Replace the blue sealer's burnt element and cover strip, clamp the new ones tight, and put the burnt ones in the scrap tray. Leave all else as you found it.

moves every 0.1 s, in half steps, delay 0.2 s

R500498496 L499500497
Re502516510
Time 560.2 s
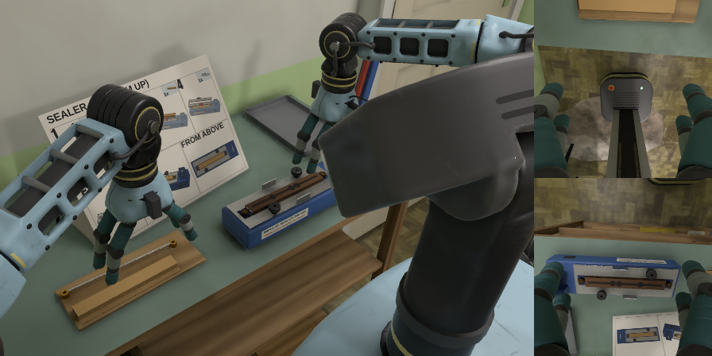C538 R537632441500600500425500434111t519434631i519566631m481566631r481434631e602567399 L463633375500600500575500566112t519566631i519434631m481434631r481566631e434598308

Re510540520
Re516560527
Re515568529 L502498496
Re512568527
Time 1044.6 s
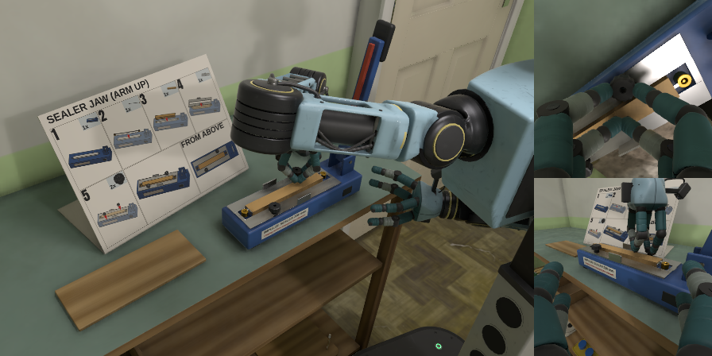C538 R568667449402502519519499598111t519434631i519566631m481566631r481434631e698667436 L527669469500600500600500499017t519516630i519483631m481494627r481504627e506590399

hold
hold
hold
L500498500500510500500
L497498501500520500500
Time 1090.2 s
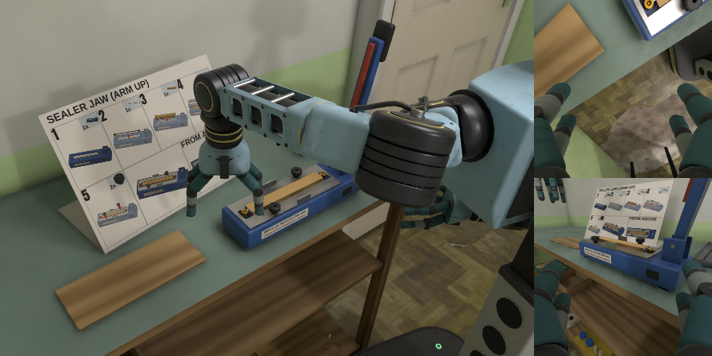C538 R585669451402502519519499598111t519434631i519566631m481566631r481434631e712653423 L489642411500600500600500508108t519563631i519438631m481438631r481562631e543577358

L500498500
hold
hold
hold
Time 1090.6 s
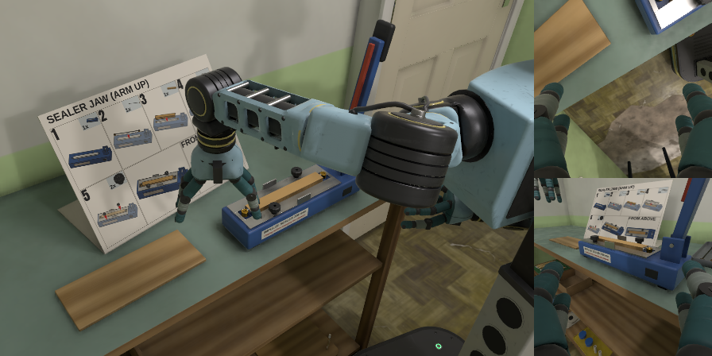C538 R586669451402502519519499598111t519434631i519566631m481566631r481434631e712653422 L487642409500600500599500510112t519566631i519434631m481434631r481566631e544577358

hold
hold
hold
hold
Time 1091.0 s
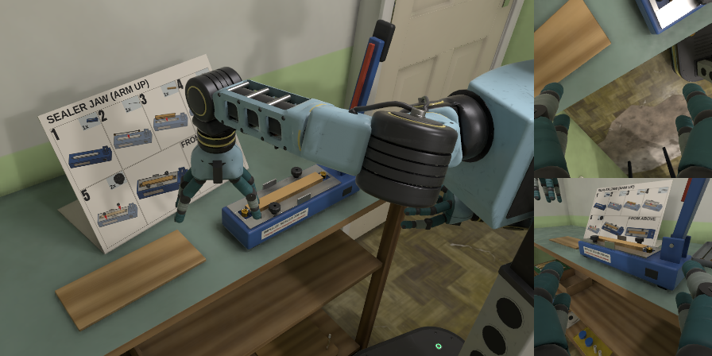C538 R586669451402502519519499598111t519434631i519566631m481566631r481434631e712652422 L487642409500600500600500510112t519566631i519434631m481434631r481566631e544577358

hold
hold
hold
hold
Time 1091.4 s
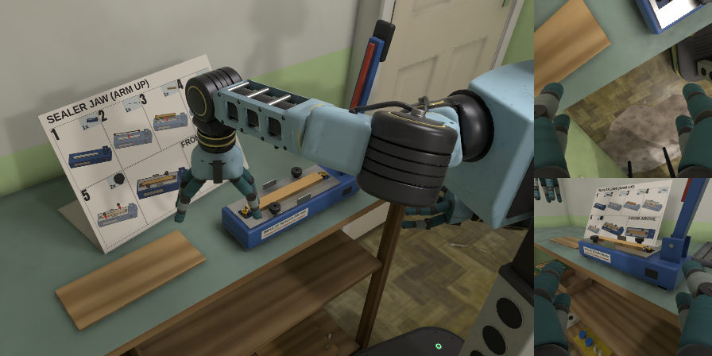C538 R586669451402502519519499598111t519434631i519566631m481566631r481434631e712652422 L487642409500600500600500510112t519566631i519434631m481434631r481566631e544577358

done
